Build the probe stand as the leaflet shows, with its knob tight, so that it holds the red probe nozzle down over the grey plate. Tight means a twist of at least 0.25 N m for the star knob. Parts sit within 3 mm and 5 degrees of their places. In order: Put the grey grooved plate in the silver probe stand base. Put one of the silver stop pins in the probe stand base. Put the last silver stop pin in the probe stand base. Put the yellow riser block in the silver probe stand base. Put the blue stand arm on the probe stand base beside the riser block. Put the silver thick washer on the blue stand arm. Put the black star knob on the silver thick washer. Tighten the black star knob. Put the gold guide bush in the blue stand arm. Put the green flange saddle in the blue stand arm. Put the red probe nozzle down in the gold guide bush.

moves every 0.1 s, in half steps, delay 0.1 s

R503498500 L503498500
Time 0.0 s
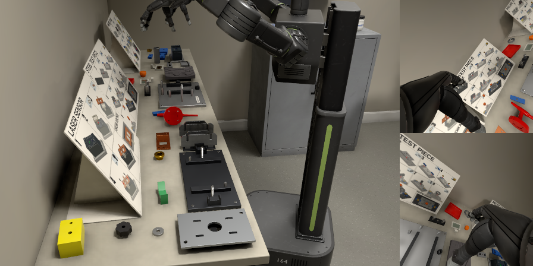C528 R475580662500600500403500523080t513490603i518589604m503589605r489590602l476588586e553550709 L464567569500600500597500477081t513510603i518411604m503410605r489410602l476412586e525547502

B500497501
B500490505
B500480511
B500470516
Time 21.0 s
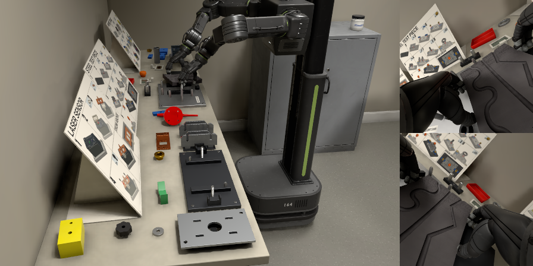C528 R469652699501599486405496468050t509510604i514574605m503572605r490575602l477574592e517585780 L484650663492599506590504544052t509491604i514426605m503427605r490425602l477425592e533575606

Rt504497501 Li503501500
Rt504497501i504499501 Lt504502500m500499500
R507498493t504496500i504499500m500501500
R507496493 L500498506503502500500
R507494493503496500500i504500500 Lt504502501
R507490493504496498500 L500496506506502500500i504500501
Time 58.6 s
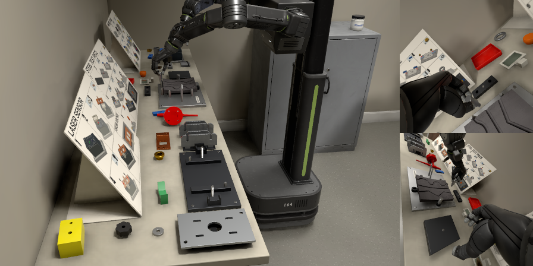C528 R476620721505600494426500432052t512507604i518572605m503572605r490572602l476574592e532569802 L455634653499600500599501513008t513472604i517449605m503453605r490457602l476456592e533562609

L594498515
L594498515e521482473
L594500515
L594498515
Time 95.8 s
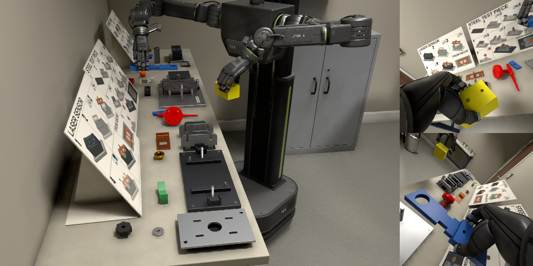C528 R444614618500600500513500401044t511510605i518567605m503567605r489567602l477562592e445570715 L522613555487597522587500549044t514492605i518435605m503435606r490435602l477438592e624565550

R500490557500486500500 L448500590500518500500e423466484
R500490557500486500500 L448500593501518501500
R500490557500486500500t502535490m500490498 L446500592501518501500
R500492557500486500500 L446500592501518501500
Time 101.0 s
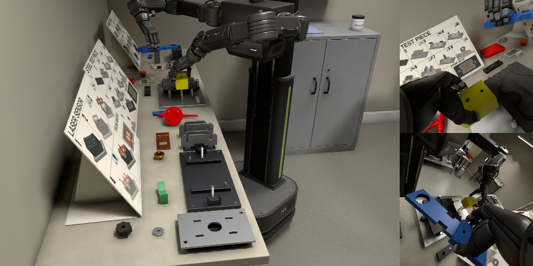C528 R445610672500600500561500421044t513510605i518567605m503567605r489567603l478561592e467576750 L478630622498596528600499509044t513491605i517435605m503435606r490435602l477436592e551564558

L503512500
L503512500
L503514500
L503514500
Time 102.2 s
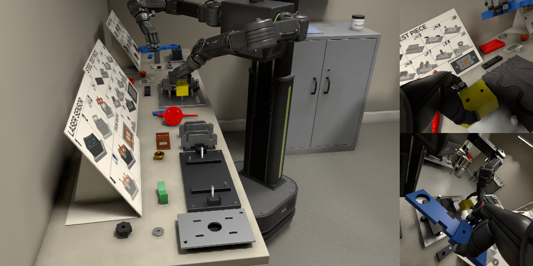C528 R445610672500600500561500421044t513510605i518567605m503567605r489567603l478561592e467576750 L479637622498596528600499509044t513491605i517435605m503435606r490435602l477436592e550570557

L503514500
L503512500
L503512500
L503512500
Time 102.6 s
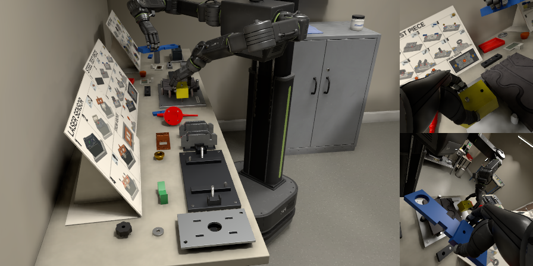C528 R445610672500600500561500421044t511510604i518567605m503567605r489567602l477562592e467575750 L478640622498596528600499509044t513492605i517435605m503435606r490435602l477435592e549571557

L503512500
L504512498
L504512498
L503512497
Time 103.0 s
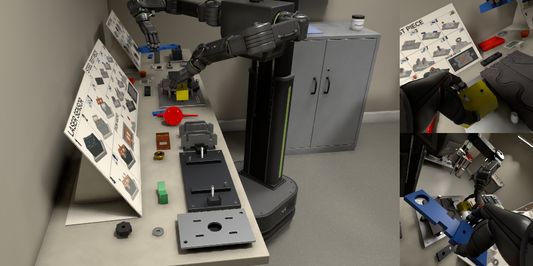C528 R445610672500600500561500421044t511510604i518567605m503567605r489567602l477562592e467575750 L479642622498596528600499509044t513491605i517435605m503435606r490435602l477435592e549573557

L501514499
L501514499
L503514500
L504514498
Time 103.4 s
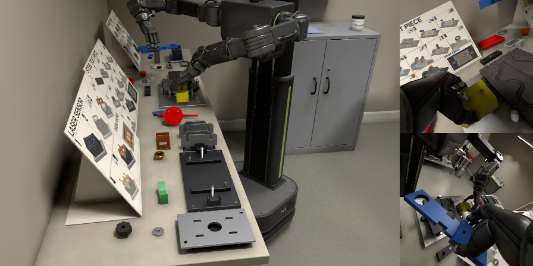C528 R445609672500600500561500421044t511510604i518567605m503567605r489567602l477562592e467575750 L478645622498596528600500509044t513492605i517435605m504435606r490435602l477435592e549576557

L504514498
L503514497
Rt502534491l500499500 L501510499
hold
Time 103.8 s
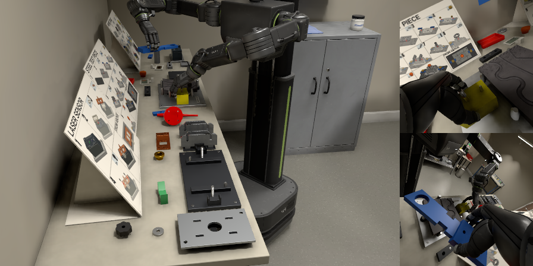C528 R445610672500600500561500421044t511510604i518567605m503567605r489567602l477562592e467575750 L479647622498596528600500509044t513492605i517435605m504435606r490435602l477435592e549578557

L503498500
hold
hold
hold
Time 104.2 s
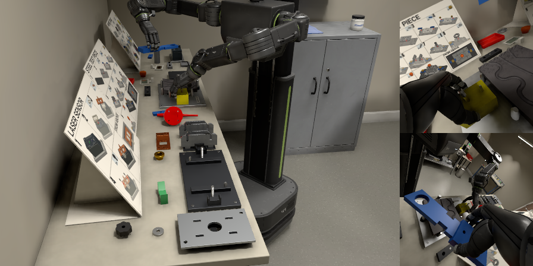C528 R445610672500600500561500421044t511510605i518566605m503567605r489567602l477562592e467575750 L479647622498596528600500509044t513492605i517435605m504435606r490435602l477435592e549578558

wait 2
Lt501478496i499511498m500507498r500503500
Rt503534490 Lt500496500i500502500m500501500r500501500
Lt500501500i500499500m500499500r500499500l500499500
Lt500501500i500498500m500498500r500498500l500498500
Lt500501500i500498500m500498500r500497500l500497500
Lt500502500i500498500m500497500r500497500l500496500
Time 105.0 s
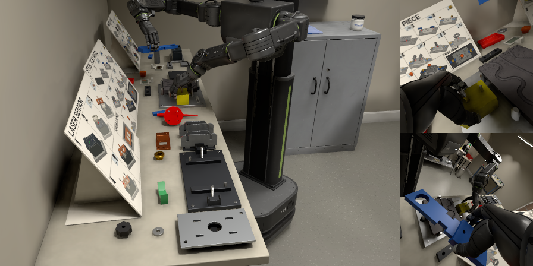C528 R445610672500600500561500421044t512510604i518567605m503567605r489567602l477562592e467575750 L478647622498596528600500509049t513494605i517433605m503433606r490434602l477434592e549578557

Lt499505500i500493500m500493500r500493500l500492500
Lt499507499i500489500m500489499r500489500l500490499
Lt499505499i500491500
Lt500502500l500495498
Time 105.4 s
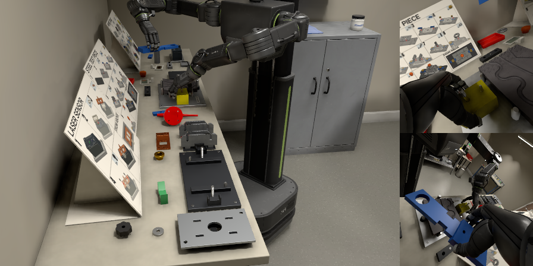C528 R445610672500600500561500421044t512510604i518567605m503567605r489567602l477562592e467575750 L479647622498596528600500509059t513498605i517427605m503427606r490427603l477426592e549578557

Ll500497499
hold
Lt500499500
hold
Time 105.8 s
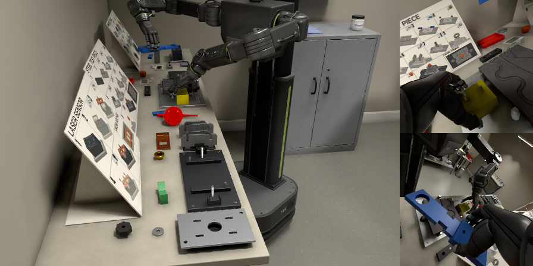C528 R445610672500600500561500421044t512510604i518567605m503567605r489567602l477562592e467575750 L479647622498596528600500509066t513500605i517422605m503421605r490422602l477421590e549578558

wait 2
R508500491500494500500 L503490497
R513502482500486500500 L503478497
R517504472500480500500l501500500e475492474 L504468496
R520504467501476501500 L504464496
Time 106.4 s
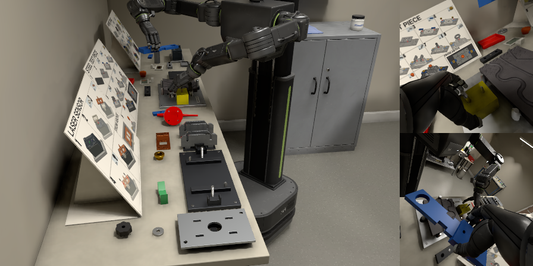C528 R446610670500600500564500423044t512510604i518567605m503567605r489567602l477561592e466575750 L478645622498596528600500509065t513500604i517422605m503421605r490422602l477421590e549577557

R521506465500474500500e470486467 L504462496
R519504474500480500500 L503470497
hold
hold
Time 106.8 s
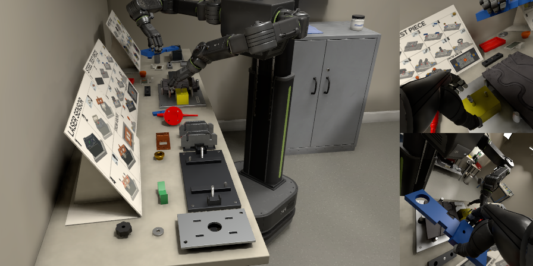C528 R448611665500600500574500432044t512510604i518567605m503567605r489567602l478562591e461573745 L479640621498596528600500509065t513500604i517422605m503421605r490422602l477421590e550572557

R503498500
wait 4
L503498500l500499500
R512500490500492500500 L503486500
R523506472500478500500 L503466497
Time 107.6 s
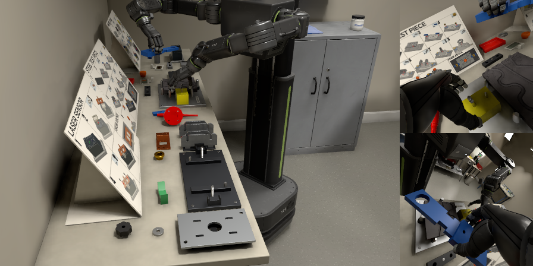C528 R449611665500600500574500433044t512510604i518567605m503567605r489567602l478562591e461573744 L479640621498596528600500509065t513500604i517422605m503421605r490422602l477421590e550571557

R536512454500466500500 L504448493
R547516445499460501500 L506442487499502499500
R552518442499458501500 L514448472496508499500
R555518442500458500500 L525458455492516500500
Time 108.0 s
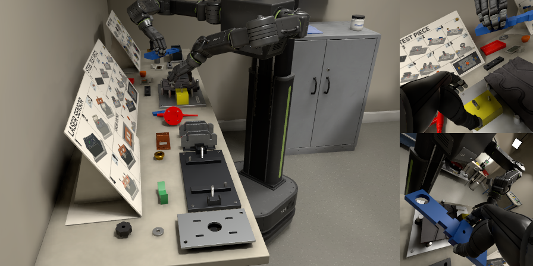C528 R453613659500600500584500445044t512510604i518567605m503567605r489567602l478562592e456574738 L479633620498596528600500509065t513500604i517422605m503421605r490421602l477421590e551566556

R557518443500458500500 L532466438490522502500
R558518442500458500500m500490498l499499500 L536472427489526501500
R558518442500458500500 L537474423489526501500
R558518442500458500500 L535474423487526502500
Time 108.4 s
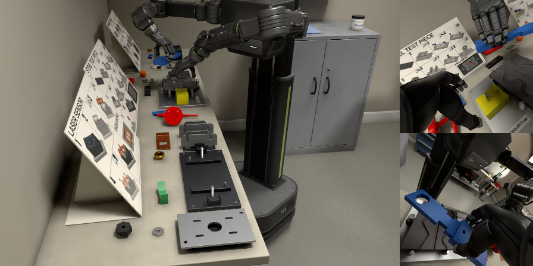C528 R462617649500600500594500467044t512510604i518567605m503567605r489567602l478561592e449575726 L483627611500597523600500498065t513500604i517422605m503421605r490421602l477421590e560559553

R555518445500460500500 L536476425487526502500
R554518446500460500500 L535478426486528501500t500499500i500501500m500501500l500501500
R547522454499466499500 L536484430487530502500t500496500i500502500r500502500
R536524463499474499500 L536494433487532502500t500491500i500504500m500503500r500503500l500502501
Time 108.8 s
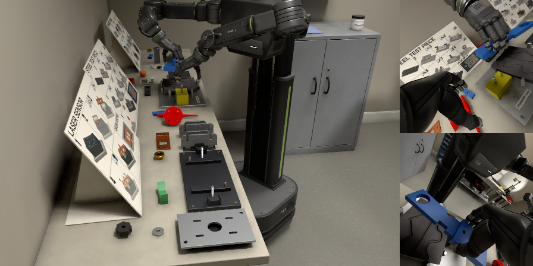C528 R471620640500600500600500491044t512510604i518567605m503567605r489566602l477561592e444575712 L489623598502599515599500483065t513499604i517422605m503422605r490421602l477422590e570553550

R528528472499480499500 L537500439487532505500t500498500i500501500m500501500
R524530476500484500500 L535506440487532505500t500490500i500506500m500504500r500504500l499500500
R523530478500486500500 L537508442487534505500t500501500i500502500r500502500
R522530479501488499500 L537508442487534505500t500495500i500503500m500502500r500503500l500501500
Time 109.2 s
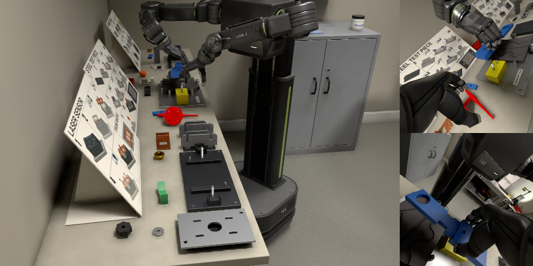C528 R476625634501600500600499505044t512510604i518567605m503567605r489566602l477561592e442577702 L494623586502600508594501466057t513494605i517425605m503424605r490425602l477424591e580556546

R519528482500488497500 L531506448489530503500t500503500m500503500l500501500
R516522485499490499500 L526504456489524503500
R511514491 L518504471493516502500
R507506495500496500500 Lt500501500
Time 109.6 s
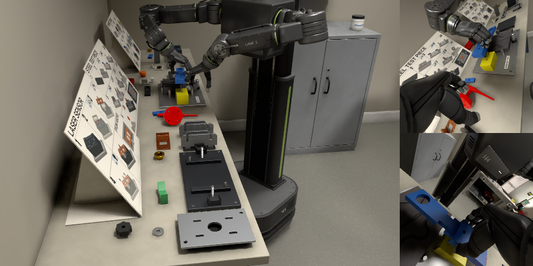C528 R479630630502600500599498512044t512510604i518567605m503567605r489566602l477561592e442580696 L499624577500600501587500450052t513492605i517428605m503427605r490427602l477426592e588561544

R503502500
hold
hold
hold
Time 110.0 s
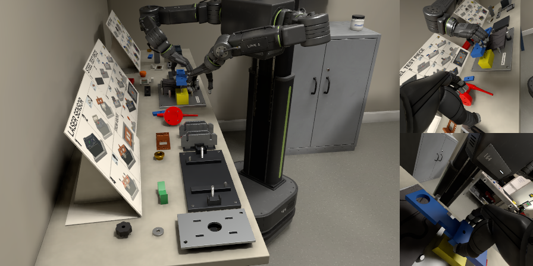C528 R479631630502600500599498514044t512510604i518567605m503567605r489566602l477561592e442580695 L500624575500600500585500447053t513493605i517428605m503428605r490427602l477426592e589563544

Rt501534490m501490498r501496500l500501500
hold
hold
hold
Rl500499500
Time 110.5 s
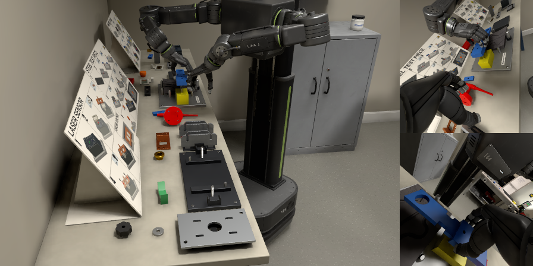C528 R479631630502600500599498514044t512510604i518567605m503567605r490567603l477562592e442580695 L500624575500600500585500447053t513493605i517428605m503428605r490427602l477426592e589563544

R500498503
L500498503
R500498503
hold
hold
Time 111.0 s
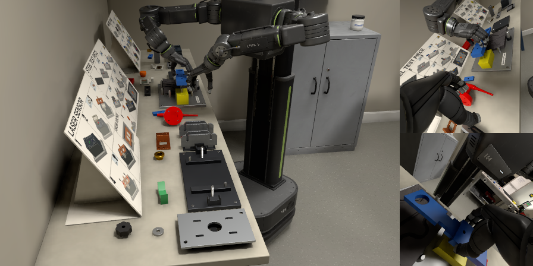C528 R479631630502600500599498514044t512510604i518567605m503567605r490567603l477562592e442580695 L500624575500600500585500447053t513493605i517428605m503428605r490427602l477426592e589563544

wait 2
R501500501e500492497
R500502503
R500504503e500484497
R500506503 Le497506500
R501508501
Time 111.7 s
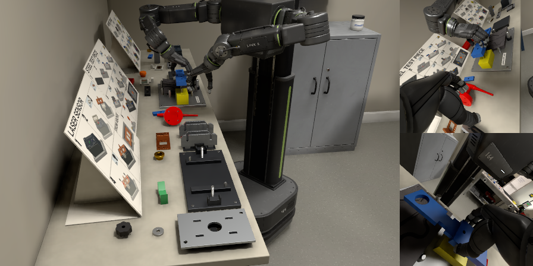C528 R479632630502600500599498514044t512510604i518567605m503567605r490567603l477562592e442579695 L500624575500600500585500447053t513493605i517428605m503428605r490427602l477426592e589562544

R501510501
R501510501
R501510501
R501512501t503534491l499499500
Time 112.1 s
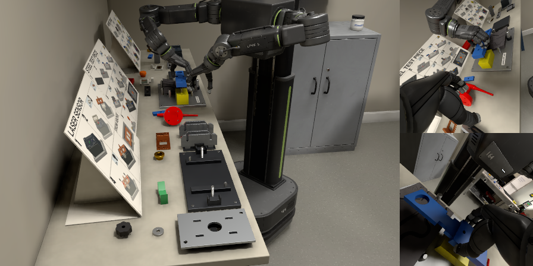C528 R479633630502600500599498514044t512510604i518567605m503567605r490567603l477562592e442580695 L500624575500600500585500447053t513493605i517428605m503428605r490427602l477426592e589563544

R501512501
R501512501
R501512501
R501512501
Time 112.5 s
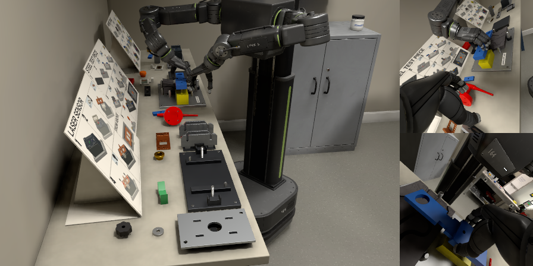C528 R479636630502600500599498513044t512510605i518567605m503567605r490567603l477562592e442581695 L500624575500600500585500447053t513493605i517428605m503428605r490427602l477426592e589563544

R501512501
R501512501
R501512501t503534490l501500500
R501498501
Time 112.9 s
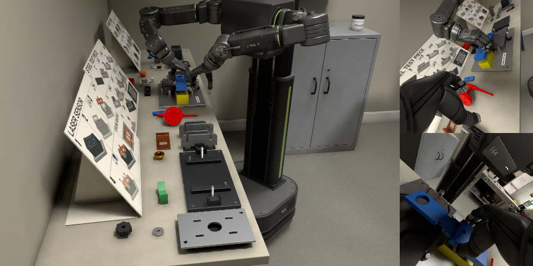C528 R479637630502600500599498514044t513510605i518567605m503567605r490567603l477562591e442582695 L500624575500600500585500447053t513493605i517428605m503428605r490427602l477426592e589562544

hold
hold
hold
hold
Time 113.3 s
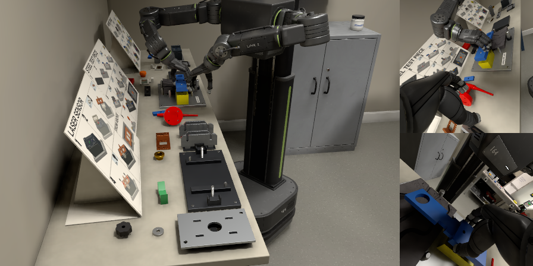C528 R479638630502600500599498514044t513510604i518567605m503567606r490567603l478562591e442582695 L500624575500600500585500447053t513493605i517428605m503428605r490427602l477426592e589563544

hold
hold
hold
R501500501500498500500e500492494
R501502501
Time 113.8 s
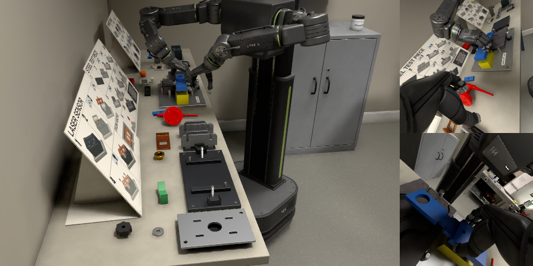C528 R479637630502600500599498514044t513510604i518567605m503567605r490567603l478562591e442582695 L500624575500600500585500447053t513493605i517428605m503428605r490427602l477426592e589563544

R501504501e500486492
R501506501
R501506501e498486493
R501506501
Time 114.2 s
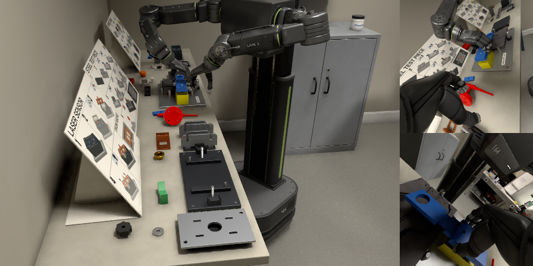C528 R479638630502600500599498514044t513510604i518567605m503567605r490567603l478562591e442580694 L500624575500600500585500447053t513493605i517428605m503428605r490427602l477426592e589562544

R501504501e500486492
R501504501 Le499502501
R501506501
R501508501
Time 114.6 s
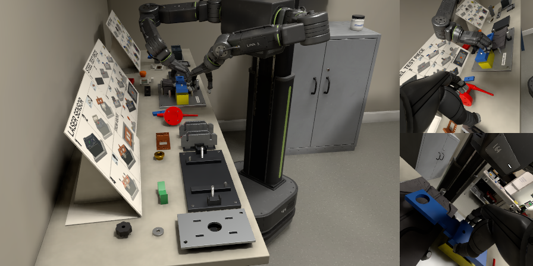C528 R479640630502600500599498514044t513510604i518567605m503567605r490567603l478562591e442578693 L500624575500600500585500447053t513493605i517428605m503428605r490427602l477426592e589562544

R501504501
R501506501t501534490r500495499l499499500
R501506501
R501506501
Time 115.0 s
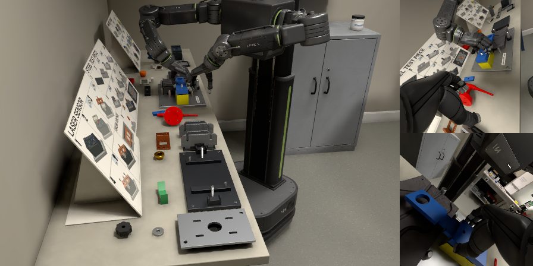C528 R479641630502600500599498514044t513510604i518567605m503567605r490567603l477561592e442580693 L500624575500600500585500447053t513493605i517428605m503428605r490427602l477426592e589562544

R501506501
R501506501
R501506501
R501506501
Rl501500500
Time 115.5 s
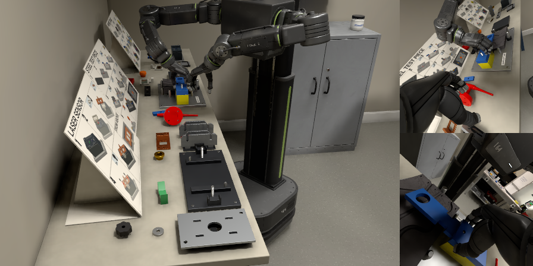C528 R479642630502600500599498514044t513510604i518567605m503567605r490567602l477561592e442580693 L500624575500600500585500447053t513493605i517428605m503428605r490427602l477426592e589562544

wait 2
R501504501t500518497i500490499m500495499r500498500
R501502501t500499500i500499500m500499500r500499500l499500500
Ri500501500m500501500r500501500l499501500
Rt500499500i500502500m500502500r500502500l499502500
Rt500499500i500502500m500502500r500503500l500503500
Rt500498500i500502500m500503500r500503500l500504500
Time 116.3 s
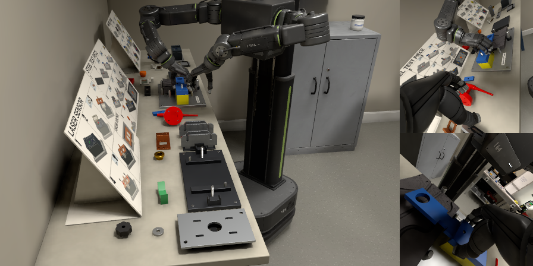C528 R479642630502600500599498514048t513508604i518568605m503568606r489567602l477562592e442581693 L500624575500600500585500447053t513493605i517428605m503428605r490427602l477426592e589562544

Rt500492500i500508500m500508500r500508500l499514500
Ri500510500m500510500r500509500l498518498
Rt500495500i500507500m500506500r500506500l500515497e500510500 Le501510501
R503490503i500501500l501505498 L506498500500496500500
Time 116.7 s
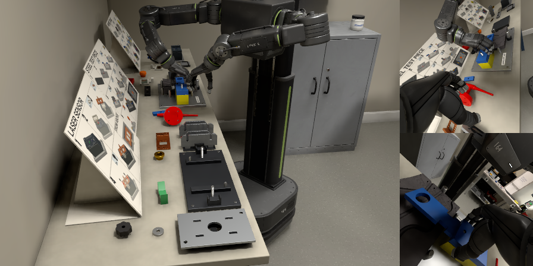C528 R479642630502600500599498514061t513502604i518576606m503575606r489575603l476575592e442581693 L500624575500600500585500447053t513493605i517428605m503428605r490427602l477426592e589562544

R503480503i500499500l501500500e499492501 L510498495500492500500
R503462503t500501500l500498501e499470499 L516496488500486500500
R504452501e500456497 L523496483500482500500m500499500
R504442501e500448497 L526496480500478500500e533494500
